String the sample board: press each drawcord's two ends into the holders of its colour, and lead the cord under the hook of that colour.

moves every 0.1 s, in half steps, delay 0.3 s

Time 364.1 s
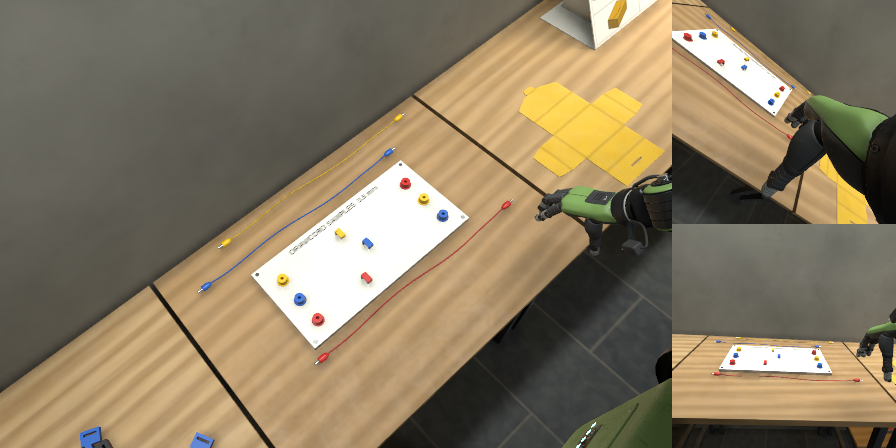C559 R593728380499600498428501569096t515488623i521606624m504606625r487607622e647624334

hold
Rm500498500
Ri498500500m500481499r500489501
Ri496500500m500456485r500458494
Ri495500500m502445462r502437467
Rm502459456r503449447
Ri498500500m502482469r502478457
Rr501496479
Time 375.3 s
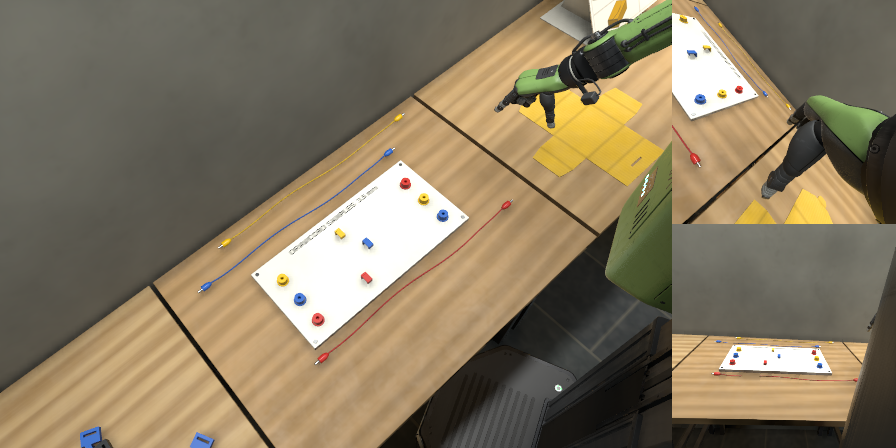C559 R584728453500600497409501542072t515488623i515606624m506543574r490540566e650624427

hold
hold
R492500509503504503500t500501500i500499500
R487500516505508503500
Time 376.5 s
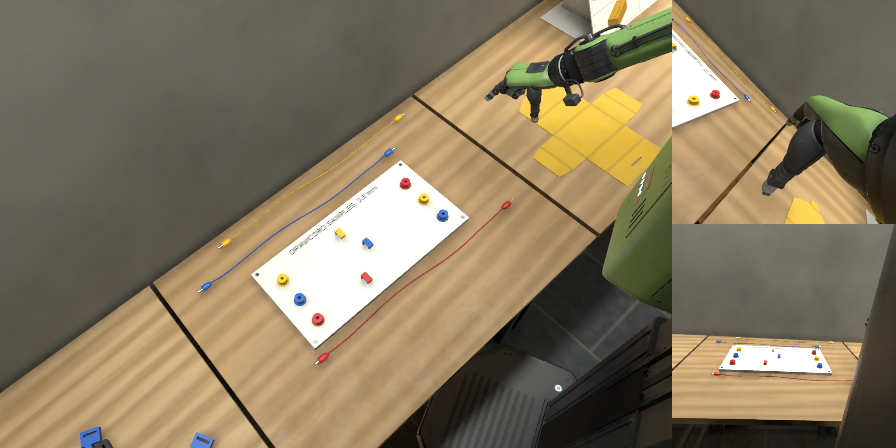C559 R578728461493600507417490555067t515491624i516602625m506543574r490540566e652634422

R470506514506516508500t500509502i500493501m500500499
R467504514504516507500t500500499i500502499m500500501
R465504514504516507500t500503501i500501500m501500500
R459504510502516509500t500512502i500491501m500500497r500500498
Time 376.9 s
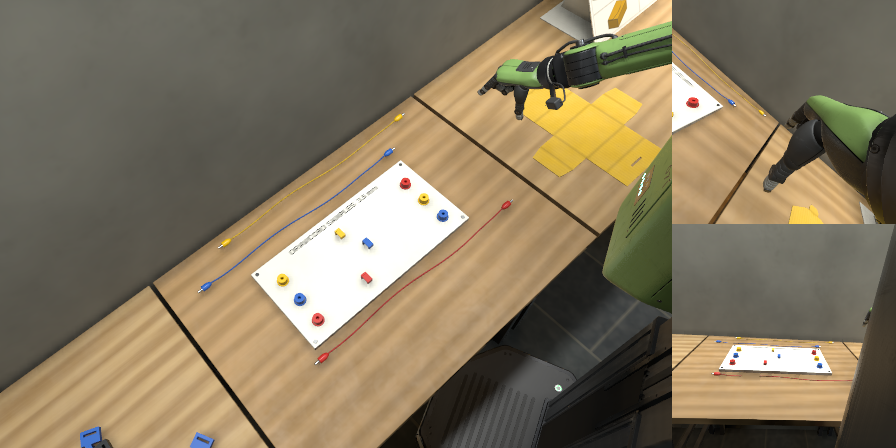C559 R573728464489599511423484562060t515495625i516596627m506543574r490540566e651641418

R455504506501516507500t500500499i500504498m500501500r500500501
R454504504499516508500t500497498m500500501r500500501
R450504502499516508500i500507497m500500502
R445504499496516508500t499499499i499499499
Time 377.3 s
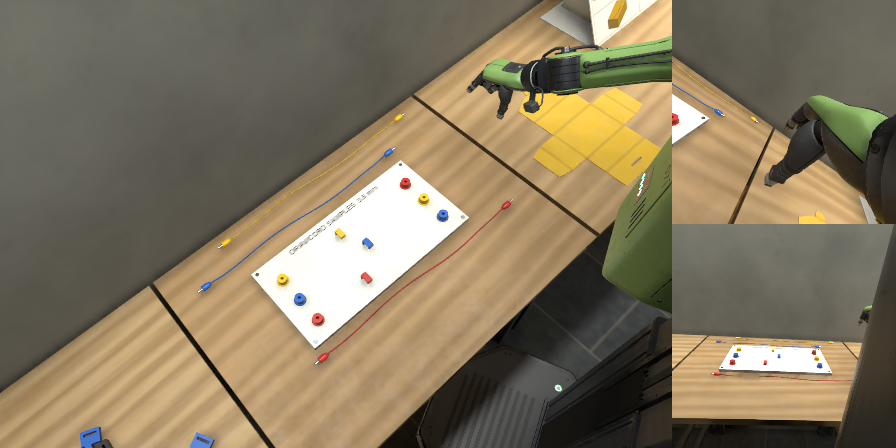C559 R564729467484598515434478572046t515505627i516588628m506544572r490540565e646655412

R439502496496514508500t500502500
R436502491495512507500t500514501i500487501m500500498r500500498
R433500488494512508500t500502500i500497500m500500501r500501500
R428498484491512508500t501511500i501488500m500500498r500500498
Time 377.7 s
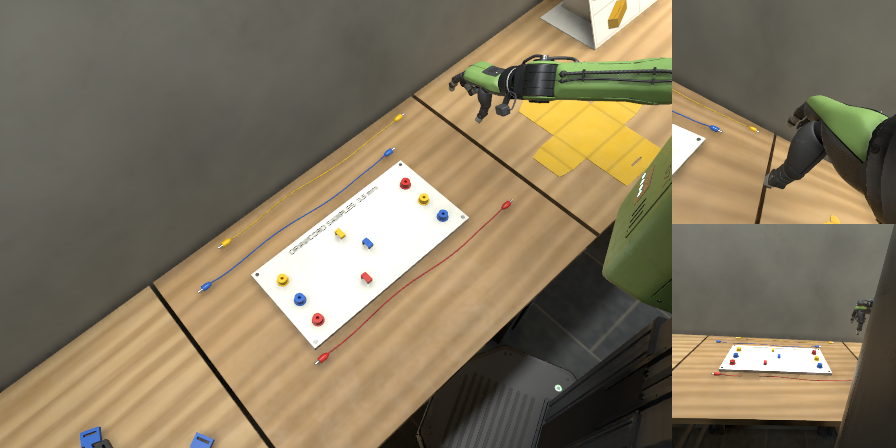C559 R554730467480597515443477579055t515499624i515594625m506543574r490540566e640663408

R424494480491510508500t500498499i500502499m500500501r500500501
R420490475491508508500t500505500i500494500m500500499
R417486472491506508500t499498500i499504500m500500501
R420484472491504508500i500502500m500500501
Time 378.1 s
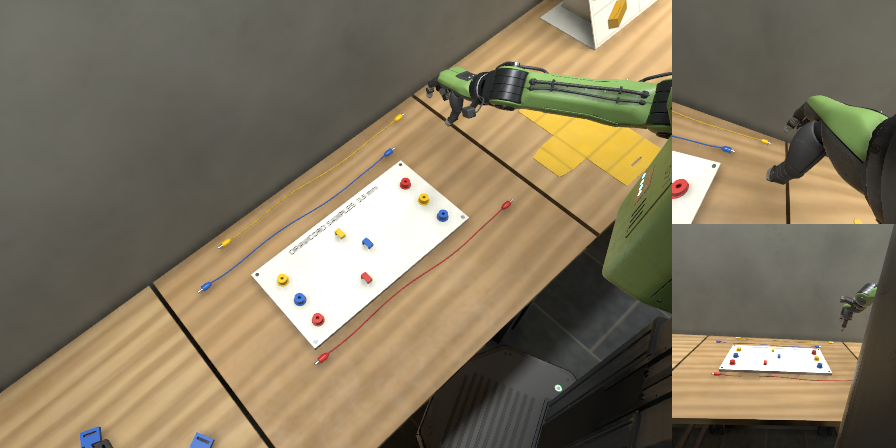C559 R536730463475596510452479585039t516509625i515583626m506544573r490540565e624675402

R449490482494502505500
hold
R500500497
R503500500500500500500
